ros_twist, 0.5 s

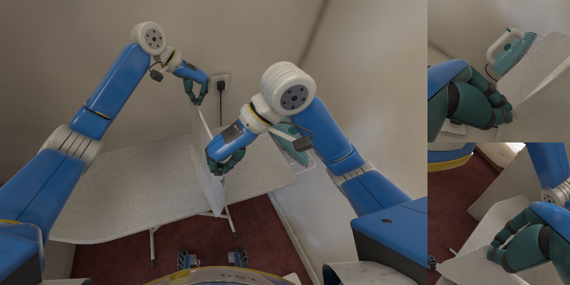R 335 -38 1134, 0 0 -100, -23 97 0, 0, tips 16 45 122, 19 57 124, 3 46 125. L 604 27 1134, 0 0 -100, -23 97 0, 0, tips 15 -39 125, 22 -49 125, 4 -47 126. Base. Head -3 51. Camera 130 -4 1492, 63 -3 -78, -5 -100 0

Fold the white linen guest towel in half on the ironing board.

right_twist: {linear: {x: -0.028, y: 0.116, z: -0.064}, angular: {x: 0.00, y: 0.00, z: 0.00}}
right_gripper: {position: 0.000}
right_thumb: {thumb_x: 0.000, thumb_y: 0.000, thumb_z: 0.000}
right_index: {index_x: 0.000, index_y: 0.000, index_z: 0.000}
right_middle: {middle_x: 0.000, middle_y: 0.000, middle_z: 0.000}
left_twist: {linear: {x: -0.028, y: 0.116, z: -0.065}, angular: {x: 0.00, y: 0.00, z: 0.00}}
left_gripper: {position: 0.000}
left_thumb: {thumb_x: 0.000, thumb_y: 0.000, thumb_z: 0.000}
left_index: {index_x: 0.000, index_y: 0.000, index_z: 0.000}
left_middle: {middle_x: 0.000, middle_y: 0.000, middle_z: 0.000}
cmd_vel: {linear: {x: 0.000, y: 0.000}, angular: {z: 0.000}}
head: {pan: 0.00, tilt: 0.00}
